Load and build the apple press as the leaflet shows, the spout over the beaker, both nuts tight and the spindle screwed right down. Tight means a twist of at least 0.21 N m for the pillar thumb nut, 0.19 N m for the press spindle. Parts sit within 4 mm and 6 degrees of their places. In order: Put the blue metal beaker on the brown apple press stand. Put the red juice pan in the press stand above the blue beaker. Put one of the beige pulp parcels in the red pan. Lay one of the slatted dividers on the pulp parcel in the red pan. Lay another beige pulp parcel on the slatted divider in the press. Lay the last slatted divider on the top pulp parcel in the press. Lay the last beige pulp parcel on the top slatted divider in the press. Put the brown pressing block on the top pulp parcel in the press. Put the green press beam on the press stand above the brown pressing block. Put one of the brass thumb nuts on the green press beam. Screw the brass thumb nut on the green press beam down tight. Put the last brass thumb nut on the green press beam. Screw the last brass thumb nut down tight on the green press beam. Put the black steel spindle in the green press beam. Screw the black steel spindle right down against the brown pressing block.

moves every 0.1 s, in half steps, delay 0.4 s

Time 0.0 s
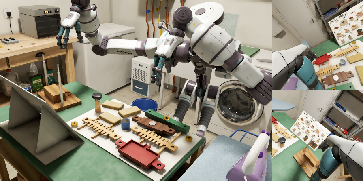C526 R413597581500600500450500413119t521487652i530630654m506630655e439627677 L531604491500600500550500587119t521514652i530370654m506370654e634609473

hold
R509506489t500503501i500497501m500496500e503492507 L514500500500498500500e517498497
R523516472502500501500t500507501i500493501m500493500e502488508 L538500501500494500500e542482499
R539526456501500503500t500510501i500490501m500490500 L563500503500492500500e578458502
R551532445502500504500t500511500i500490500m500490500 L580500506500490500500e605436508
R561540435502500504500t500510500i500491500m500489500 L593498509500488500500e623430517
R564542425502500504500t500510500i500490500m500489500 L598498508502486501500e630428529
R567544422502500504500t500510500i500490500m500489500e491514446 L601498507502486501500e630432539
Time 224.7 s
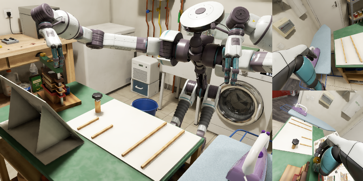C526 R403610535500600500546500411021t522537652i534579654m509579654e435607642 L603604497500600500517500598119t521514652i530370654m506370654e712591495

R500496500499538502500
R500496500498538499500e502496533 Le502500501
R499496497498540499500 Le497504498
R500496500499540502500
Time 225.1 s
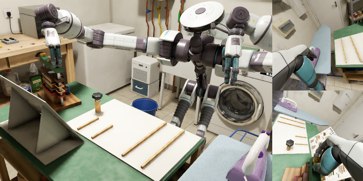C526 R403610535500600501525501403020t522537653i533579654m508577653e435607647 L603604497500600500517500598119t521514652i530370654m506370654e712591495

R500496500499538502500
R501496498499538502500
R501496498499538502500
R501496498499538502500
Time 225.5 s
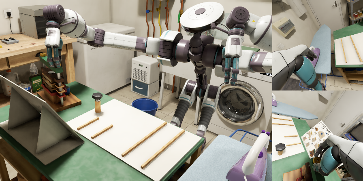C526 R404610535500600501492501400020t522537653i533579654m508577653e435607655 L603604497500600500517500598119t521514652i530370654m506370654e711591495

R501498498500540500500
R501498498500540500500
R501498498500538500500t501530489m500488495e501490498
R501498498500538500500
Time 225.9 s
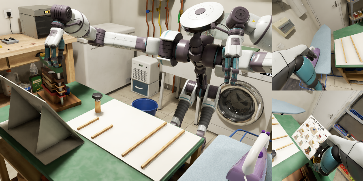C526 R404610535500600500467500406020t522537653i533579654m508577653e436607657 L603604497500600500517500598119t521514652i530370654m506370654e711591495

R501498498502540501500
R499498497501540503500
R499498497501538503500
R498496499500538500500
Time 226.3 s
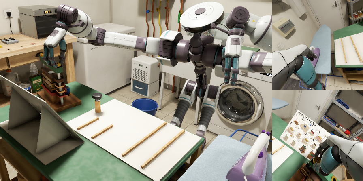C526 R404610535501600500441500419020t521537653i533579654m508577654e436606658 L603604497500600500517500598119t521514652i530370654m506370654e711591495

R498496499500538500500e500486478
R499498497502540501500
R501498498502540501500
R500496500502540501500
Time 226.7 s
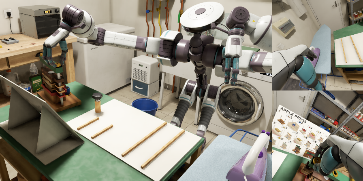C526 R404610535500600500420500440020t520537653i533578654m508577654e436605655 L603604497500600500517500598119t521514652i530370654m506370654e711591495

R499496497503538499500
R499496497503538499500t505530489e502484461
R499496497502540501500
R498496499502538501500
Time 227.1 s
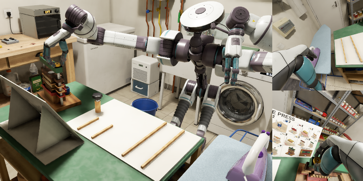C526 R404610535500600499406500466020t520537652i533578654m508577654e436603651 L603604497500600500517500598119t521514652i530370654m506370654e712591495

R498496499502526501500
hold
R500496500
hold
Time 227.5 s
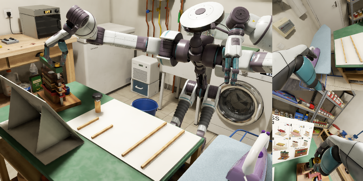C526 R404610535500600500400500495020t520537653i533578654m508577654e436601644 L603604497500600500517500598119t521514652i530370654m506370654e711591495

R500500500500500500500
hold
hold
hold
R500500500
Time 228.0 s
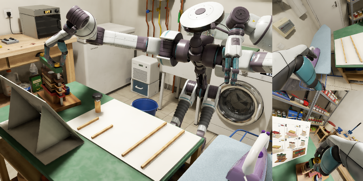C526 R404610535499600500400500502020t520537653i533578654m508577654e436600640 L603604497500600500517500598119t521514652i530370654m506370654e711591495

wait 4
R500498500500498500500t503517495i499492498m500493497
R500496500501494498500t500502500i500499500m500499500
R500496500501494498500t500499500i500501500m500501500
R500496500500494500500
R502498501500492500500t500500499i499501499m500501499
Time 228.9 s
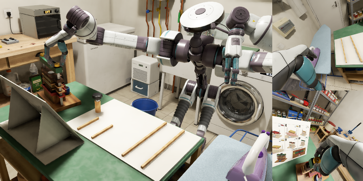C526 R404610535500600500400500502020t520537653i533578654m508577654e436600640 L603604497500600500517500598119t521514652i530370654m506370654e711591495

R501498503500486500500
R499500502500452500500t500496500i500504500m500504500
R501500503500414500500t500492500i500508500m500508500e498520568
R499500504498398499500t500494501i500507501m501508501
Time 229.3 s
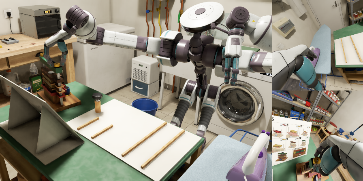C526 R404610535500600500400500498024t521535653i534580654m508579654e436600641 L603604497500600500517500598119t521514652i530370654m506370654e711591495

R499498504497396498500i500503501m501504501e501520563
R497500501497400498500i500499500
R497500501497404498500t501500500i500498500m500499500
R497504501499406497500
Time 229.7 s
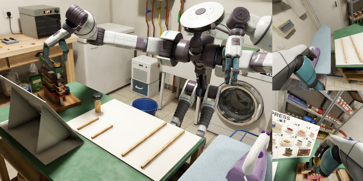C526 R404610535500600502407500463032t521532653i533585654m508584654e436603649 L603605496500600500517500598119t521514652i530370654m506370654e711591495

R497500498499408497500e499504476
R497500498498408496500t500503500i500498500m500497500
R498500499499404497500t500507500i500495500m500494500
R498504499499412497500t500510500i500492500m500491500
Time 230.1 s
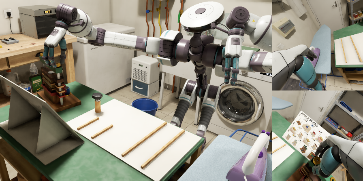C526 R404609535499600501457501410039t521528653i533587654m509588655e436607657 L603604497500600500517500598119t521514652i530370654m506370654e712591495

R499502497499446497500t500504500i500495500m500495500e500492450
Rt500503500i500498500m500501500
Rt500503499m500499499
Rt501508498i500497499m500496498
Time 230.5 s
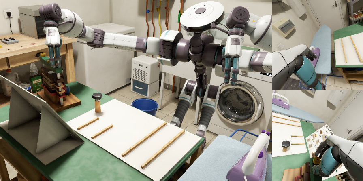C526 R403609535499600500526500403033t521531653i533585655m509584655e435607648 L603604497500600500517500598119t521514652i530370654m506370654e712591495

Rt502512496i499494498m500492497
hold
Rt502519494i499490497m499489496
R500498500500504500500t503529490i498486496m499485494
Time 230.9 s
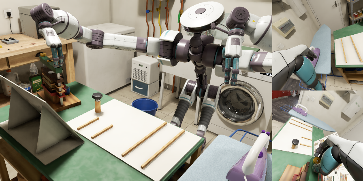C526 R403609535500600500548500412025t521536653i533581655m509582655e435606642 L603604497500600500517500598119t521514652i530370654m506370654e712591495

R500498500500516500500t503529490
R500500500500530500500t503530489i498486495m499485494
R500500500500536500500
R500500500500538500500
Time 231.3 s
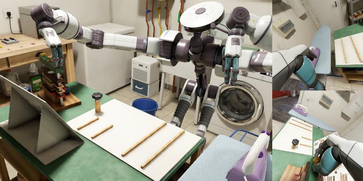C526 R403610535500600500548500412022t522537652i533579654m509580654e435606642 L603604496500600500517500598119t521514652i530370654m506370654e712591495

R500500500500540500500
R500502500499540502500
R500502500499538502500e502496533 Le502500501
R500500500500538500500
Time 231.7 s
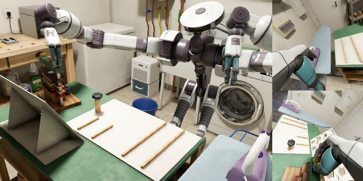C526 R403610535500600500530500405020t522538652i534579654m509579654e435607647 L603604497500600500517500598119t521514652i530370654m506370654e712591495

R498500499500538500500
R499500497499538502500
R500500500499540502500
R500500500500540500500
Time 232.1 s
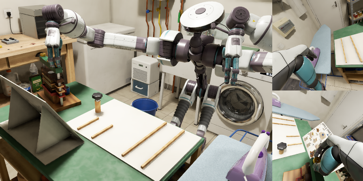C526 R403610535500600500501500400020t522538652i534578654m509579654e435607653 L603604497500600500517500598119t521514652i530370654m506370654e712591495

R500500500500538500500
R498500499500538500500
R500500500500540500500
R500500500502540501500e501490496
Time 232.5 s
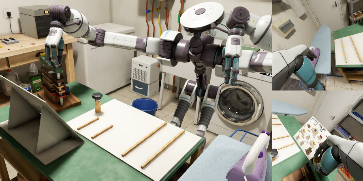C526 R404610535500600500468500405020t522538652i534579654m509579654e436607657 L603604497500600500517500598119t521514652i530370654m506370654e712591495

R498500499502538501500
R498500499500538500500
R498500499500540500500
R498500499502540501500
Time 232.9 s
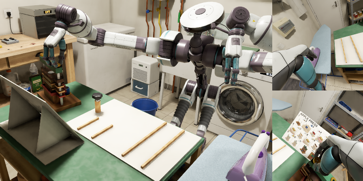C526 R404610535501600500442500418020t521538652i534578654m509579654e436606657 L603604497500600500517500598119t521514652i530370654m506370654e712591495

R498500499502540501500e501488481
R498500499502540501500
R497500501502534501500t509529489i497487496
R496500502502524501500
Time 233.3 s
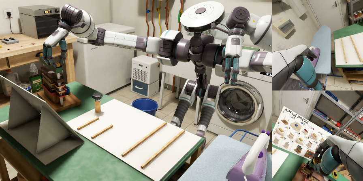C526 R404610535501600500424500435020t518538652i535578654m508579654e436605655 L603604497500600500517500598119t521514652i530370654m506370654e712590495

R496500502502516501500t510529490
R496500502500514500500
R498500503501514498500t511530489
R498500503501514498500
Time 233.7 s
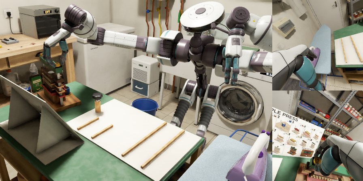C526 R404610534500600500409500459019t517538652i535577653m509580654e436603651 L603604496500600500517500598119t521514652i530370654m506370654e712591495

R497500501502514501500
R499500502502514501500
R499500502501514498500
R497500501501514498500t512530489e502488489
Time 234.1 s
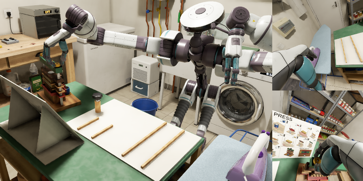C526 R404610534500600500405500469019t517538652i535577654m509579654e436603648 L603604497500600500517500598119t521514652i530370654m506370654e712591495

R498500503500514500500
R498500503500514500500
R499500502501514498500
R499500502503514499500
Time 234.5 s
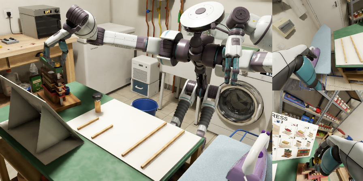C526 R404610534500600500402500478019t517538652i534577654m509579654e436602646 L603604496500600500517500598119t521514652i530370654m506370654e712591495

R497500501502514501500t513530489
R499500502500516500500
R499500502501516498500
R498500499501514498500t514530489i496485495
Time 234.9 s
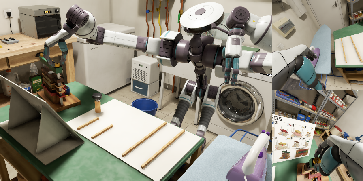C526 R404610534500600499401500488019t518538652i535577654m509579654e436601644 L603604496500600500517500598119t521514652i530370654m506370654e712591495

R500500500500498500500
hold
hold
hold
